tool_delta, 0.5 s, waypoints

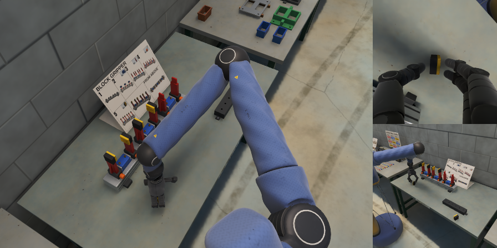R -116 1320 541, 1 100 1, 5 1 -100, 45, tips 0 -34 176, 15 32 178, -15 34 178. Base. Camera 1379, 0 82 57, 100 0 0

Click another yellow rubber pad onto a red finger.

R499500522500499500483t500510500i500491500m500493500 B500500500
